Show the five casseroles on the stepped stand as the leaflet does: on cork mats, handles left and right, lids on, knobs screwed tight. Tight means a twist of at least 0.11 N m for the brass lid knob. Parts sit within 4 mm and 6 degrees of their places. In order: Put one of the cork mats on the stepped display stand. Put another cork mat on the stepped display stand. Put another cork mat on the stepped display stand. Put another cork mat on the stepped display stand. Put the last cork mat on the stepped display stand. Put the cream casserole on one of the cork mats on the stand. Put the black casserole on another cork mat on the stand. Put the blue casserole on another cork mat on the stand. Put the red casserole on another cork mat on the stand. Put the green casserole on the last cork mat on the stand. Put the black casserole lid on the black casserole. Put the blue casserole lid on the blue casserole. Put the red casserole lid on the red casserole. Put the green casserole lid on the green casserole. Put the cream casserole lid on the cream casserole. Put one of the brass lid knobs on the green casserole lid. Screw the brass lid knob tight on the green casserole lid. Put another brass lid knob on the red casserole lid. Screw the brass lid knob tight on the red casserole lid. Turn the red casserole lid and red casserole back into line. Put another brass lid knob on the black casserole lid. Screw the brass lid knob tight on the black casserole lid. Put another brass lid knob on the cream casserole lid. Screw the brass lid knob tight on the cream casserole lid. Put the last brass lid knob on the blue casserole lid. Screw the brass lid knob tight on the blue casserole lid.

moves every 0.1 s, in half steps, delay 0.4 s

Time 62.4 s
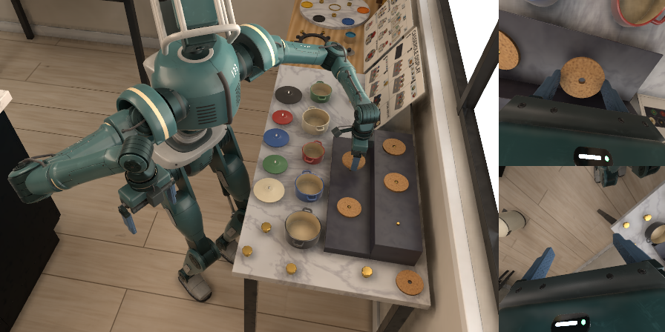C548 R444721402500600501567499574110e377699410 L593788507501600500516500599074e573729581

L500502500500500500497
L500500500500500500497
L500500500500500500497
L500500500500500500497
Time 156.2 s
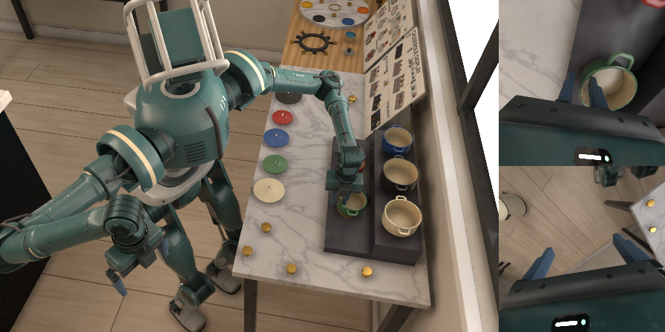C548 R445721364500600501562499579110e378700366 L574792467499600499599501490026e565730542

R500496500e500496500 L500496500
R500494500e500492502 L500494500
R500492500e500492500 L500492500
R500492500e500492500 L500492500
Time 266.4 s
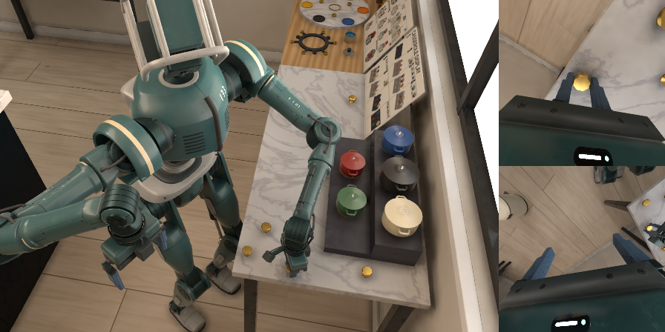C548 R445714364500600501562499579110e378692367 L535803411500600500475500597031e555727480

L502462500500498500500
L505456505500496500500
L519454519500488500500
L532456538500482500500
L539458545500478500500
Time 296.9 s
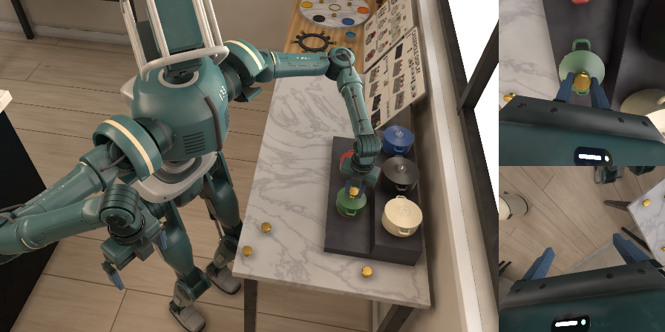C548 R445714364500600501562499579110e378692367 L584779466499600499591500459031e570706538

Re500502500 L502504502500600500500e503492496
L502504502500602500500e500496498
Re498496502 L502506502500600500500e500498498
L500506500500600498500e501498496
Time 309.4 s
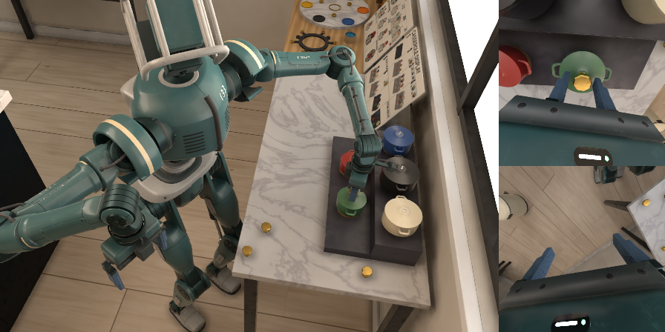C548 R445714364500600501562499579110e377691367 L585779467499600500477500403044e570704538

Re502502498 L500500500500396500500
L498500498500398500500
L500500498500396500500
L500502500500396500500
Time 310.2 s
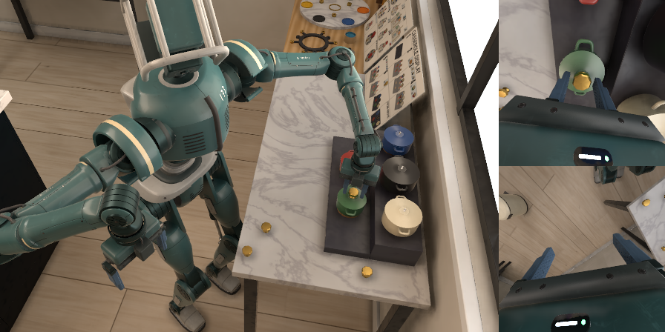C548 R445714364500600501562499579110e378692367 L584779466500600499598500478044e570706538

L500500500500396500500e500502500
L498502500500398500500e500504500
L500502500500396500500e500504502
Re498496502 L500500498500396500500e500504500
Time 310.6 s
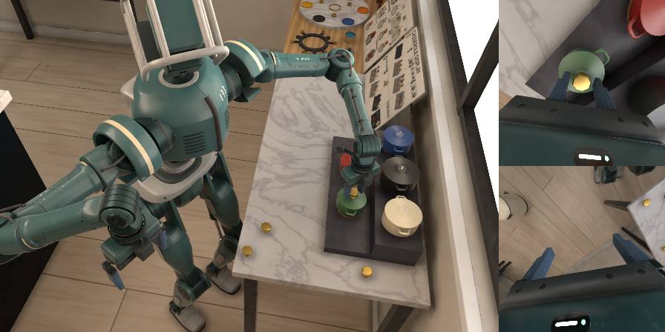C548 R445714364500600501562499579110e378692367 L584779466500600499585501553044e570707538

L500500500500396500500e500504502
Re498496502 L500500500500398500500e500504502
L500500500500396500500e498506502
Re498496502 L500500500500396500500e498504502
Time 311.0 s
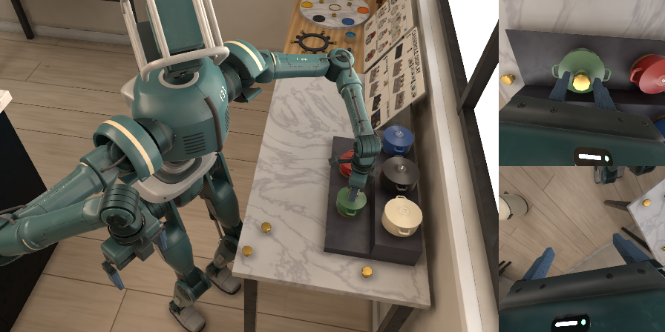C548 R445714364500600501562499579110e378693366 L585780466501600500523500597044e570707538

L498502502500398500500e500502502
L500502500500404500500
L500500500500440500500
L500500502
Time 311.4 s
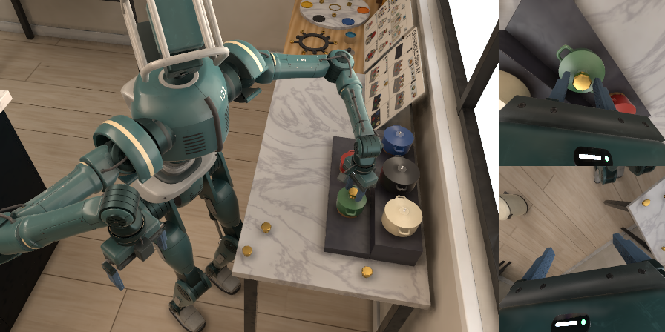C548 R445714364500600501562499579110e377691367 L586779466501600500447500585044e569708538

hold
hold
L500500500500500500460
L500500500500500500460
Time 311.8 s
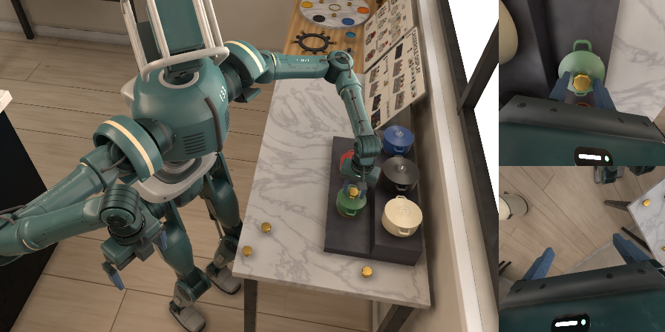C548 R445714364500600501562499579110e378693366 L585780467500600501406500535044e569709538

L500500500500500500460
L500500500500500500467
hold
hold
hold
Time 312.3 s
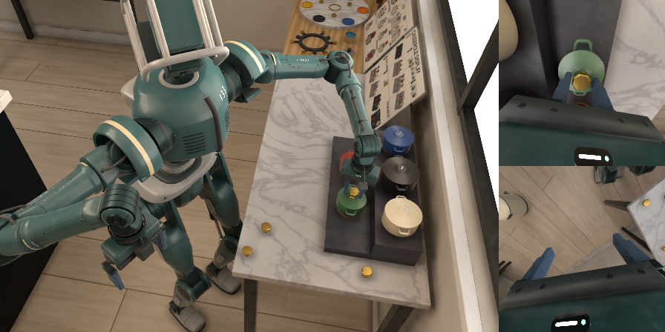C548 R445714364500600501562499579110e378693366 L585780467500600501406500534033e569709539

hold
L500502500500540500500
L500504500500580500500
L500506500500594500500
L500506500500590500500e500496498
L500506500500560500500e502494498
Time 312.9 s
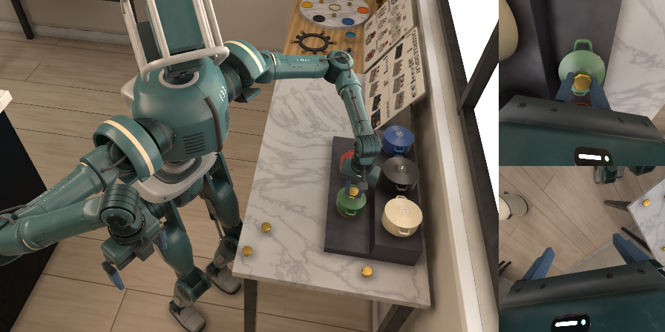C548 R445714364500600501562499579110e378693366 L585780467500600501407500538031e569709539

Re502502498 L500506500500530500500
L500506500500514500500
hold
hold
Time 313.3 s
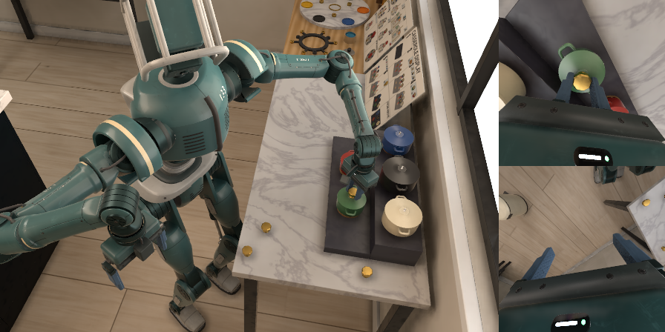C548 R445714364500600501562499579110e378692367 L585780466501600500450500586031e569709538

L500506498
hold
L500506500498500500500
hold
hold
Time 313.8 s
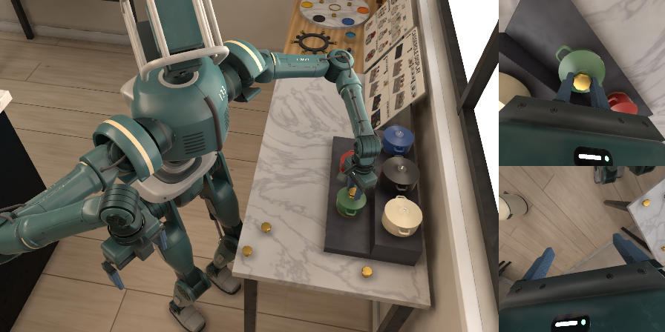C548 R445714365500600501562499579110e378692367 L585780466501600500458500591031e569708538

L500506500500538500500
L498504500500578500500
L498504500500592500500
L500504500500588500500
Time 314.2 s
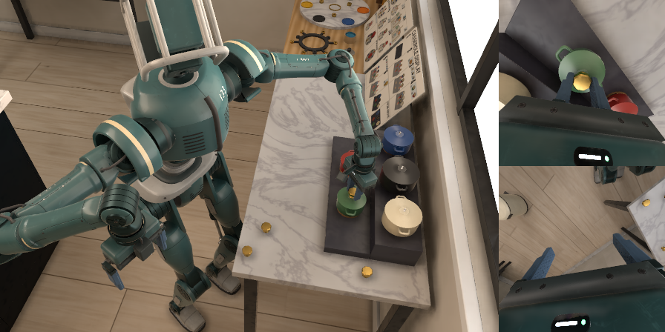C548 R445714364500600501562499579110e378692367 L585780466501600500458500591031e569708538

L500504500500562502500
L500504500500532500500
L500504502500514500500
L500506502
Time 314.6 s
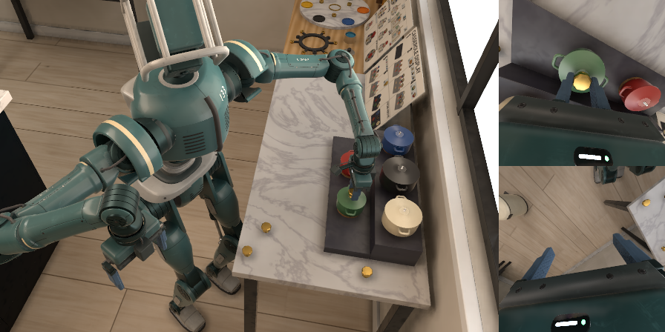C548 R445714364500600501562499579110e378692367 L585780466501600500503500600031e569708538

hold
hold
hold
L500506502500538500500e502494500
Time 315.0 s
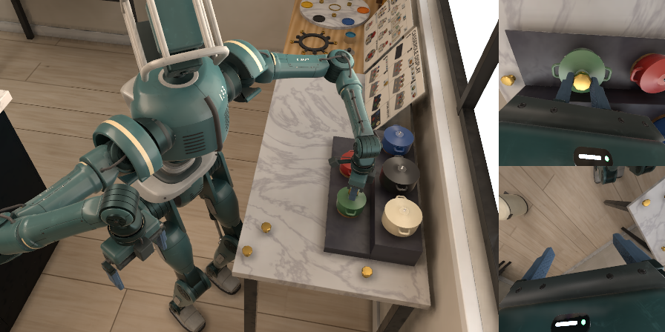C548 R445714364500600501562499579110e378692367 L585780466501600500534500594031e569708538

Re500502500 L500506500500578500500e502492498
L500506500500590500500e500496500
Re498496502 L500506500500590500500e500498500
L500506502500592502500e500498500
L500506502500586502500
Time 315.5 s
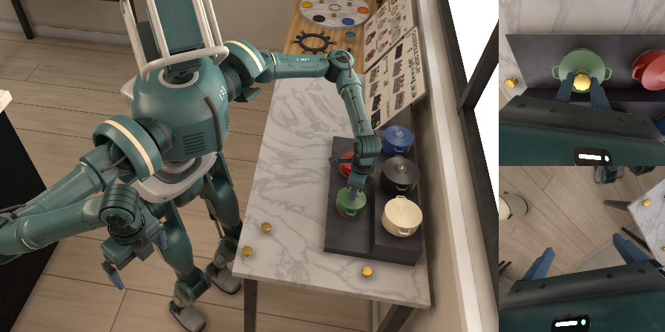C548 R445714365500600501562499579110e378693366 L585780466501600499545500589031e570707538

L500506502500560500500
L502506502500530500500
L502506502500512500500
L501506504500506500500
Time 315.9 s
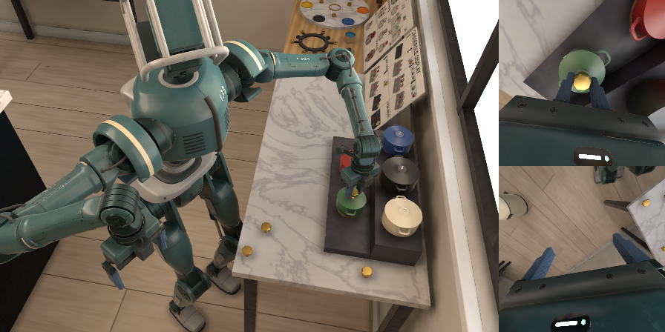C548 R445714364500600501562499579110e378692367 L584780466500600499592500540031e570706538

hold
hold
hold
L502506502502534500500
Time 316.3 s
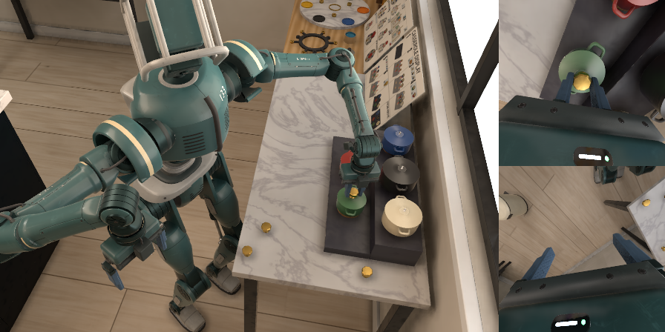C548 R445714364500600501562499579110e378692367 L584780466500600499599500511031e570706538

L502506502502570500500
L500506502500582500500
L498506502500582500500e502494498
Re502506498 L498506502502584500500
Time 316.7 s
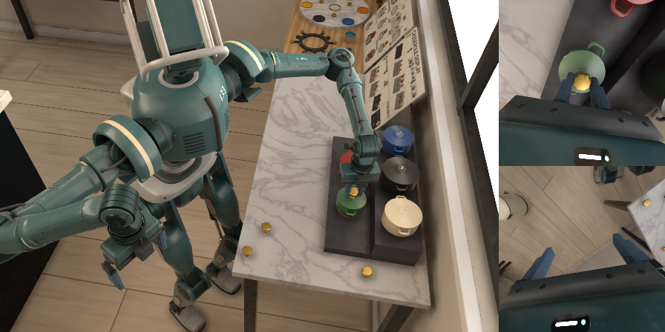C548 R445714364500600501562499579110e378692367 L584780466500600499600500506031e570706538

L500506500502584500500
L500504502500586500500
L500504502500586500500
L500504502502584500500
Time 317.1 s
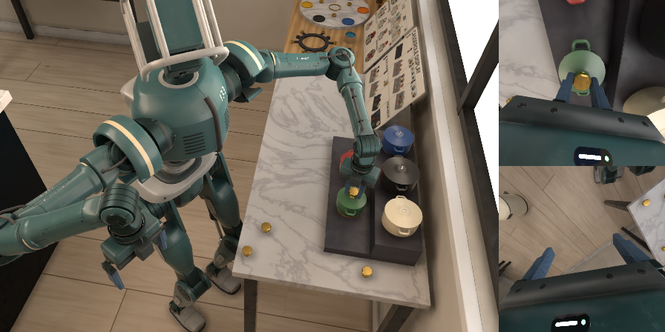C548 R445714365500600501562499579110e378693366 L584780467500600499585500448031e570706538

L500504500502580500500
L500504502500554500500
L499506504500528500500
L500506502502512500500
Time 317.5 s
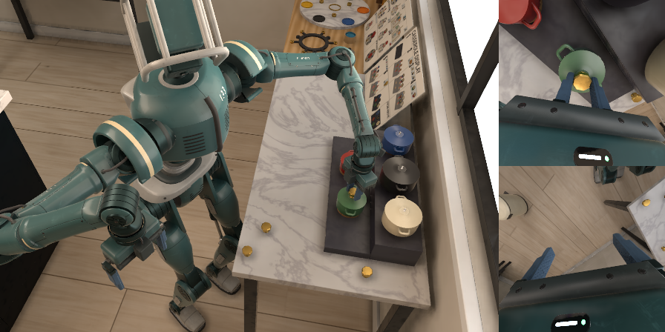C548 R445714364500600501562499579110e378692367 L584780467499600500537500407031e570705538

L502504502502506500500
hold
hold
hold
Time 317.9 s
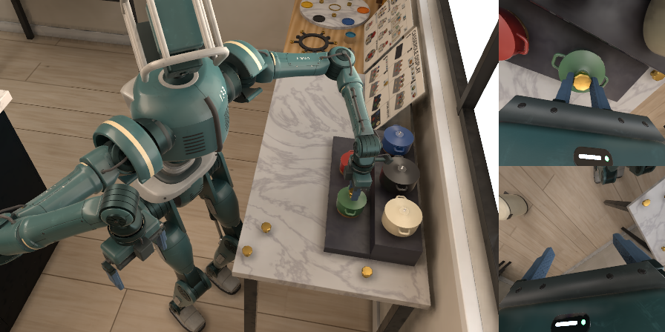C548 R445714364500600501562499579110e378692367 L584780467499600500503500400031e570705538

L500506502
L500508502500500500500
L500510502500502500500
L500512502502506500500
L498512502502508500500e501496496
Re500498500 L498512502500510500500
L500512502500512500500
L500512502502512500500
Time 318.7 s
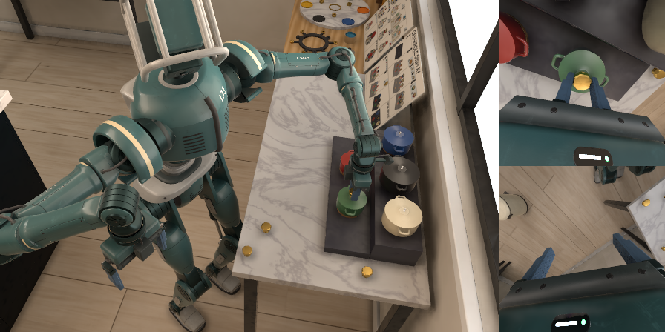C548 R445714364500600501562499579110e378692367 L584780467500600500501500400031e570706538

L500512502502510500500
L500512502500508500500
hold
hold
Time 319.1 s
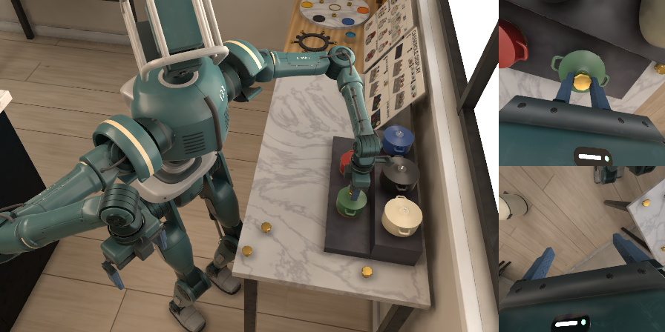C548 R445714365500600501562499579110e378692367 L584780467500600500494500400031e570705538

hold
L500510502502502500521
L500508502
L500500500500500500500
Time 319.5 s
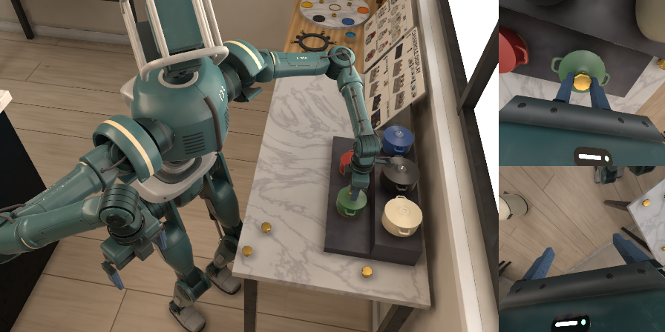C548 R445714364500600501562499579110e378692367 L584780467500600500488500401031e570705538

L498492500
hold
L500496500
hold
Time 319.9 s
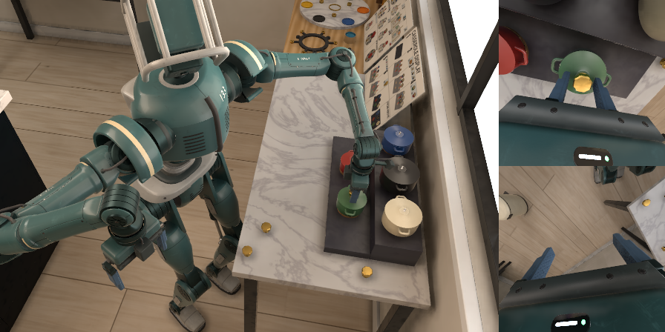C548 R445714364500600501562499579110e378692367 L584781468499600501487501401049e570705537

hold
hold
L502488500500496500504
L500474500500490500500
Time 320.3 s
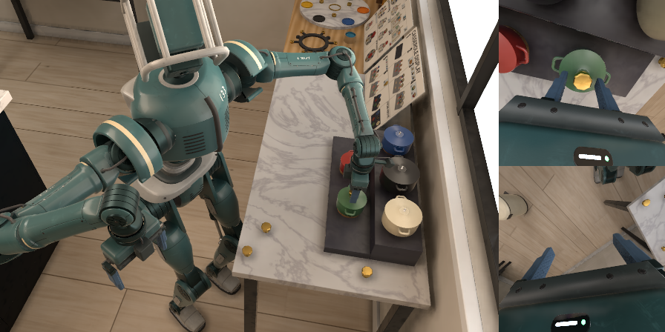C548 R445714364500600501562499579110e378692367 L584780468500600501487501401052e570705538

L496462499500484500500
L492458499500480500500
L485468495500472500500
L475484492500466500500e502490498
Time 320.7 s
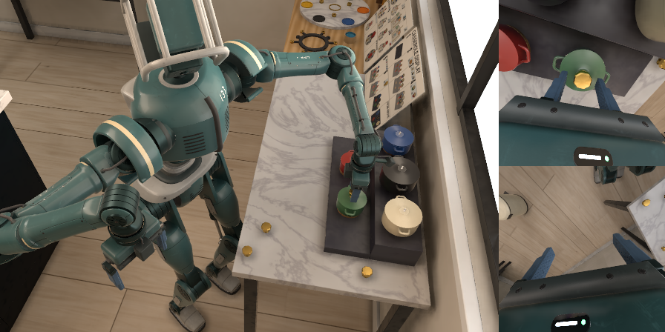C548 R445714364500600501562499579110e378692367 L584778468500600501490501401056e570704538

Re500502500 L467496490500464500500e501494494
L465502490500464500500e501500494
Re498496502 L465504490500464502500
L465504490500464502500
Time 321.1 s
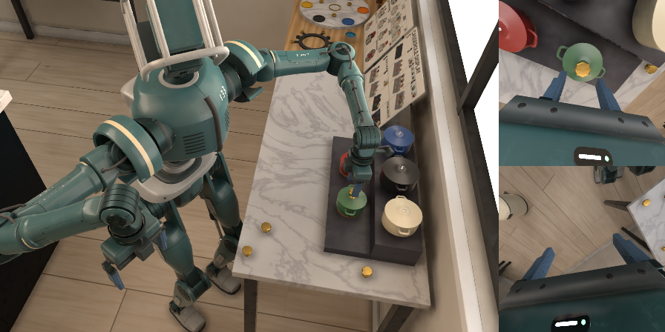C548 R445714364500600501562499579110e378692367 L581770467500600500508500400056e570702539

L466502488500466500500
L465502490500464500500
L465504492500464500500
L465504492500464500500
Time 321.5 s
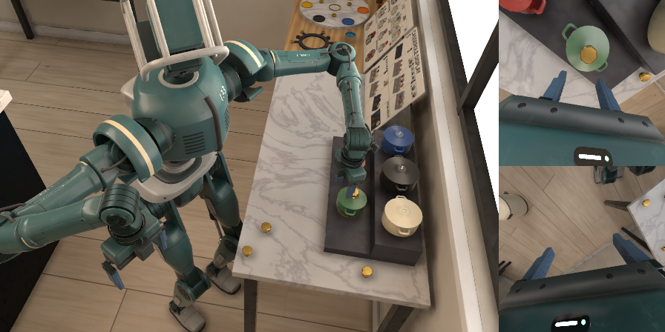C548 R445714365500600501562499579110e378692367 L574771465499600500535500406056e570702538

L467504490500464500500
L467502490500464500500e502498486
Re500498500 L465504492500464502500
L461508491500464502500
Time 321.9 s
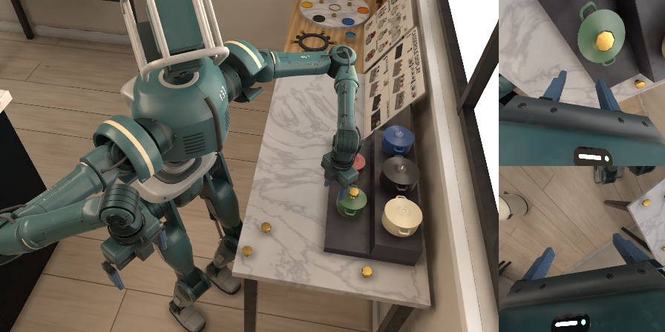C548 R445714364500600501562499579110e378692367 L566771462500600500559500419056e570703536

L455510488500464500500
L452512486500464500500
L446518485500464500500
L442522484500464500500
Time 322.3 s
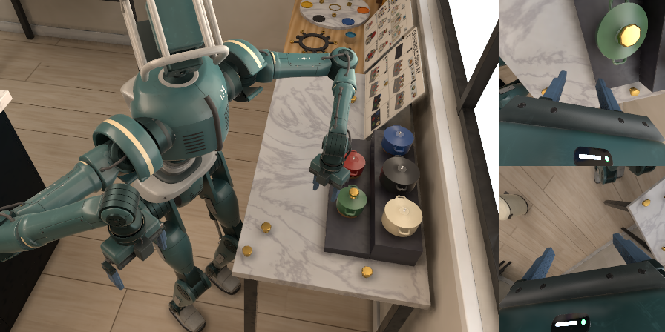C548 R445714365500600501562499579110e378691367 L558772460499600499579500439056e571703533

L442520486500464500500e500514462
Re500502500 L444516484500462500500
L444514482500462502500
L444516482500464502500
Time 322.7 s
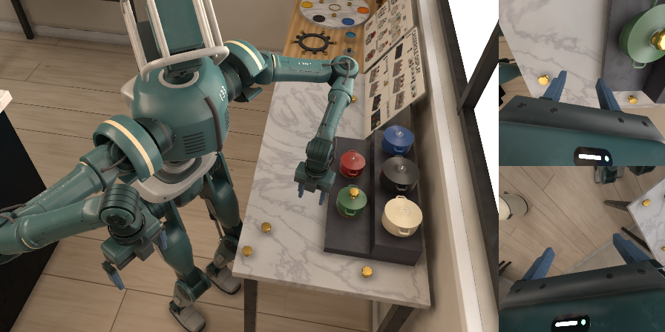C548 R445714364500600501562499579110e378692367 L547775457500600499593500462056e571707528

L444518484500464500500
L443522486500464500500
L444522484500464500500
L444522484500464500500
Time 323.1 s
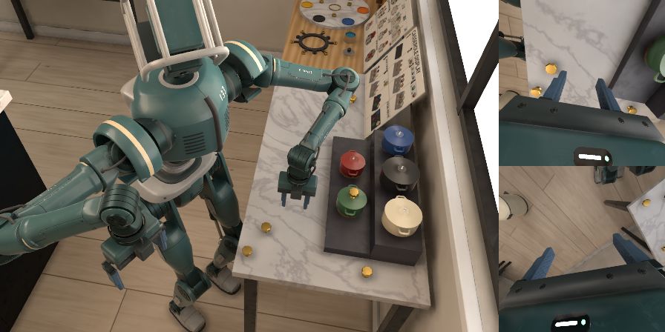C548 R445714364500600501562499579110e378692367 L535779453499600499599500490056e571711519

L451524488500464500500
L459528489500464502500e485528471
L475530492500468500500
L487532496500474500500
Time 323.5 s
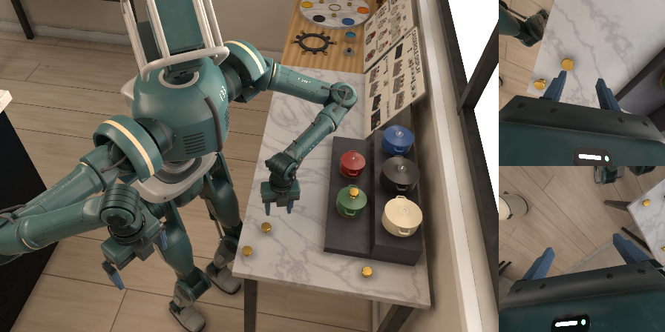C548 R445714364500600501562499579110e378692367 L522784449500600500599500517056e569718509

L496528499498480500500
L500522502498486500500
L500512502500492500500
L500504500
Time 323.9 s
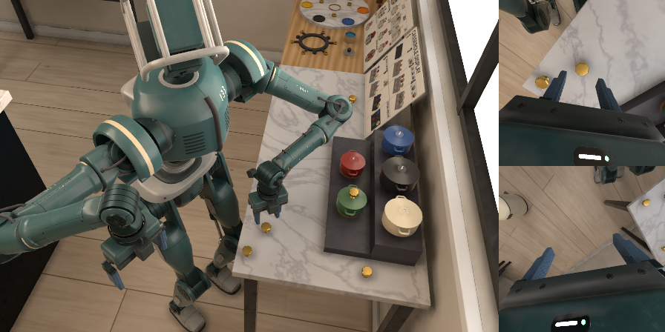C548 R445714364500600501562499579110e378692367 L515790447500600500591500541056e566724502

L500502500
hold
hold
hold
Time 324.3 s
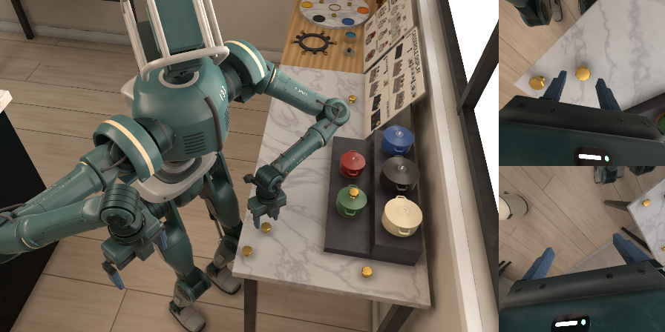C548 R445714364500600501562499579110e378692367 L515794447500600499587500550056e565728503

L502508500
L502516500
L502524500500498500500
L502530500
L504530501
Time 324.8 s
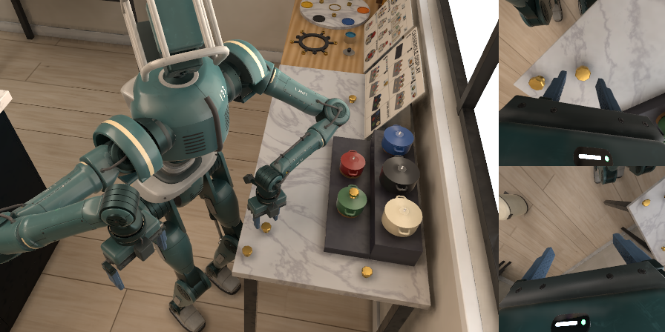C548 R445714364500600501562499579110e378692367 L515794447500600499587500549056e564728503

L502524500
L502516500
L500510500
hold
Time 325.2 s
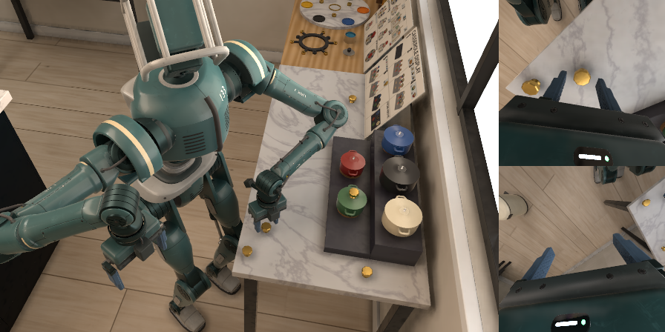C548 R445714364500600501562499579110e378692367 L515800447500600499587500550056e564730504

hold
hold
L500500500500500500460
L500500500500500500460
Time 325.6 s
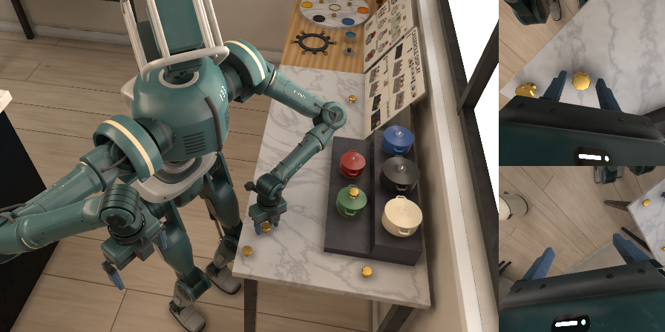C548 R445714364500600501562499579110e378692367 L516803447500600499587500550056e563732504

L500500500500500500460
L500500500500500500460
L500500500500500500463
hold
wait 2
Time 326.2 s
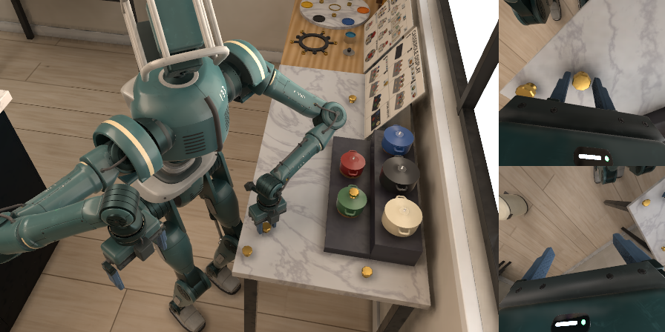C548 R445714364500600501562499579110e378692367 L515803447500600499587500550037e563732504

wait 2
L500486502500496500500
L500472502500490500500
L498454500500484500500
L502442500500478500500e512476500
L514442511500470500500
